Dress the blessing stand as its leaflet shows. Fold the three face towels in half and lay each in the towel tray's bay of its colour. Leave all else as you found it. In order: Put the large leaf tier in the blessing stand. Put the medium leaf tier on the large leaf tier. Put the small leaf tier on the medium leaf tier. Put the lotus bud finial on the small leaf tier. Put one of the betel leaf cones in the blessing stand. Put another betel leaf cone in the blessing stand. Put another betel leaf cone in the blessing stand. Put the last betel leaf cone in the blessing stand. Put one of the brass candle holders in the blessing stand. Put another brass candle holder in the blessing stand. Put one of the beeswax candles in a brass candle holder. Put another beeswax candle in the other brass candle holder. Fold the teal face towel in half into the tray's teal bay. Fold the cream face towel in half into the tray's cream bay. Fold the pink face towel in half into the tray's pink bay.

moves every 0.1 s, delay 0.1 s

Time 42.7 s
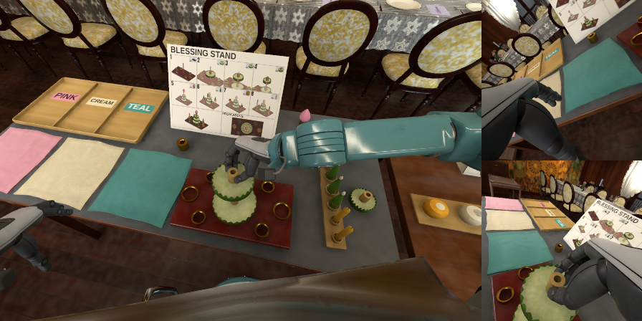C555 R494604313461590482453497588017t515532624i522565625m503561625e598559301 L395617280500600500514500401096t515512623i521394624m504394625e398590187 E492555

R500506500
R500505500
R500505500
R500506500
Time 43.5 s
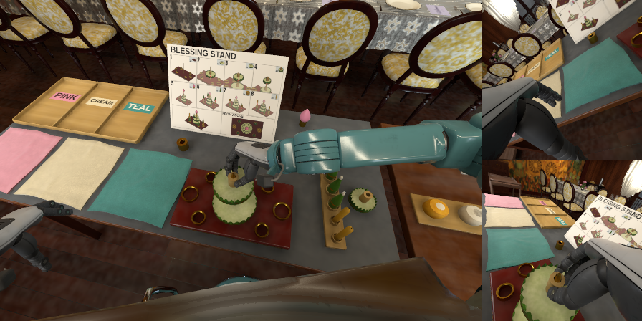C555 R494609313461590482453497588017t515532624i522565625m503561625e598562300 L395617280500600500514500401096t515512623i521394624m504394625e398590187 E492555

R500506499
R500505500
R500505500
R500506500
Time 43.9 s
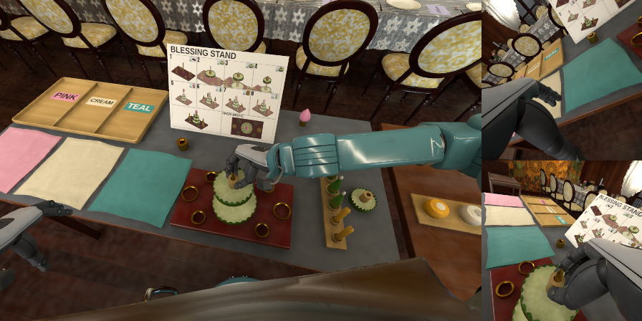C555 R494611313461590482453497588017t515532624i522565625m503561625e598562300 L395617280500600500514500401096t515512623i521394624m504394625e398590187 E492555

R500506500
R500506500
R500505500
R500505500
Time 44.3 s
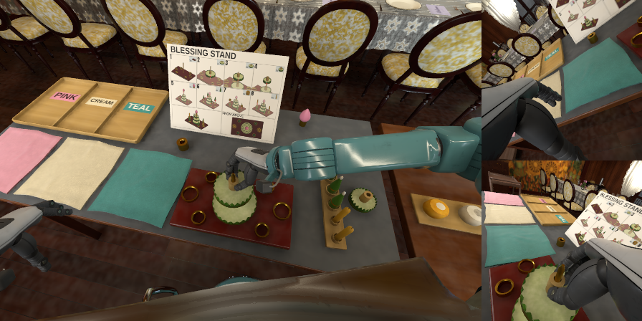C555 R494614313461590482453497588017t515532624i522565625m503561625e598564299 L395617280500600500514500401096t515512623i521394624m504394625e398590187 E492555

R500505500
R500506500
R500506500
R500506500
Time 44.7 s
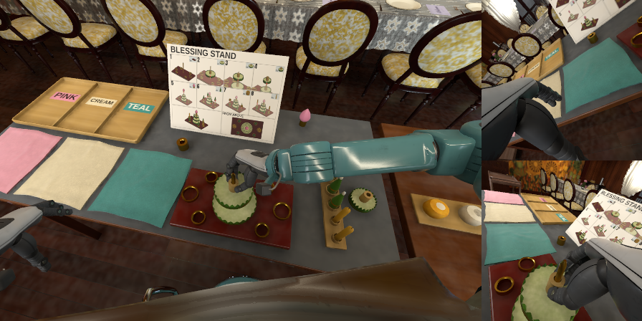C555 R494616313461590482453497588017t515532624i522565625m503561625e598565299 L395617280500600500514500401096t515512623i521394624m504394625e398590187 E492555

R500505500
R500505500
R500505500
R500506500
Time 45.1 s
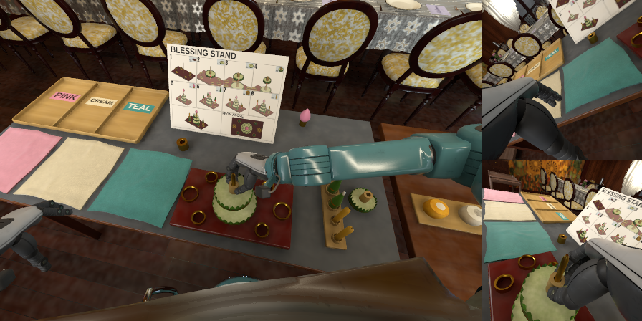C555 R494618313461590482453497588017t515532624i522565625m503561625e598566298 L395617280500600500514500401096t515512623i521394624m504394625e398590187 E492555

R500506500
R500506500
R500505500
R500505500
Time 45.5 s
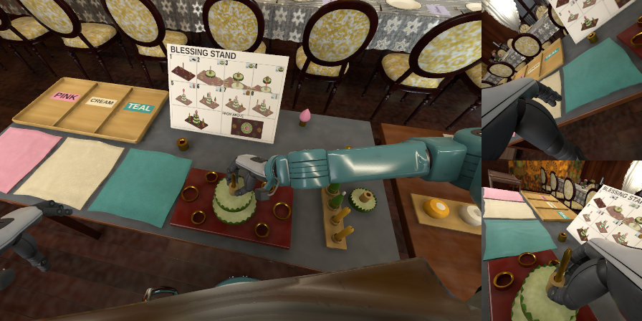C555 R494621313461590482453498588017t515532624i522565625m503561625e597568298 L395617280500600500514500401096t515512623i521394624m504394625e398590187 E492555

R500505500
R500506500
R501506500
R501505500
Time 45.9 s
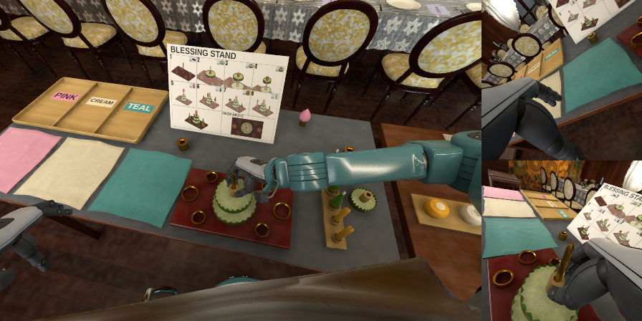C555 R494623313461590482453497588017t515532624i522565625m503561625e597569297 L395617280500600500514500401096t515512623i521394624m504394625e398590187 E492555

R500500500
R500499500
hold
hold
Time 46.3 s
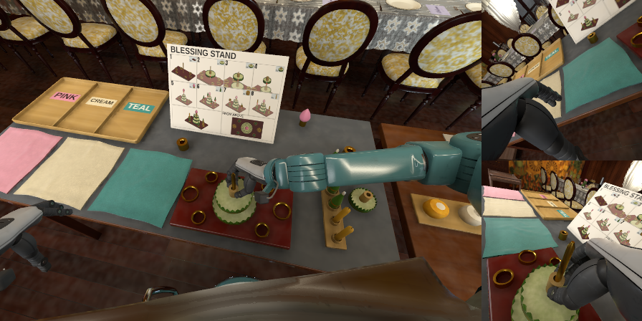C555 R494624313461590482453497588016t516532624i522565625m503561625e597569297 L395617280500600500514500401096t515512623i521394624m504394625e398590187 E492555

hold
Rt503521493i498484494
Rt502517495i498487496m501495498
R501500500t501506498i500495498m501498499
Rt500500499i501500500m500501500
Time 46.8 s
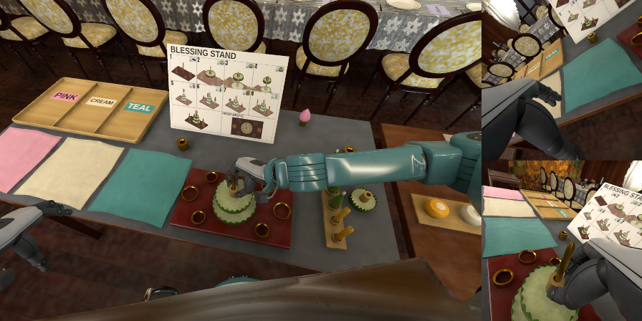C555 R494624313461590482453497588017t516531624i521565625m503561625e597569297 L395617280500600500514500401096t515512623i521394624m504394625e398590187 E492555

Rt500499500i501501500
Rt500499500i500502500m499502500
Rt500498500i500502500m500503500
Rt500495500i500505500m500507500
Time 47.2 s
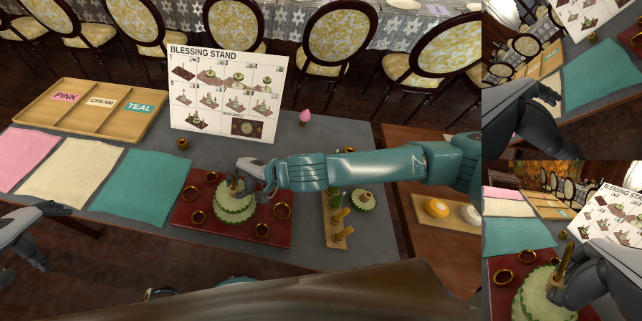C555 R494624313461590482453497588021t516529624i522567625m503563625e597569297 L395617280500600500514500401096t515512623i521394624m504394625e398590187 E492555

Rt500490500i499510500m501512500
Rt499487501i499511500m501513501
Ri499507500
Rm500505500
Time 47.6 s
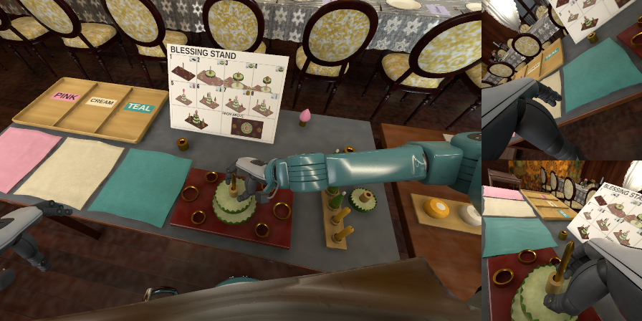C555 R494624313461590482453497588044t515518624i521578625m504576625e597569297 L395617280500600500514500401096t515512623i521394624m504394625e398590187 E492555

Rt500498500m500502500
hold
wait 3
R505495503
R512489506
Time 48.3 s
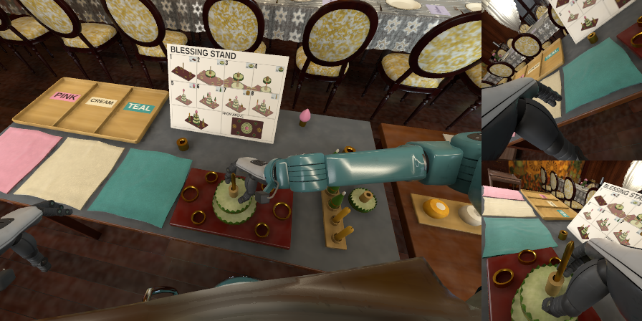C555 R495623313461590482453497588049t515515625i521579625m504579625e597569297 L395617280500600500514500401096t515512623i521394624m504394625e398590187 E492555

R519482509
R525477511
R532475513
R536477512
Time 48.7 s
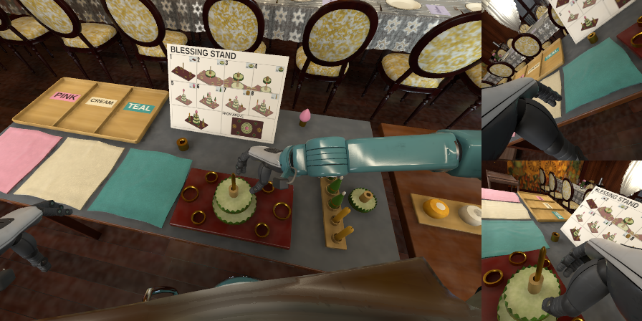C555 R504615317461590482453497588049t515515625i521579625m504579625e604562295 L395617280500600500514500401096t515512623i521394624m504394625e398590187 E492555

R540483509500502498500
R543489504501503496500
R546495500501503496500
R546499498501502496500
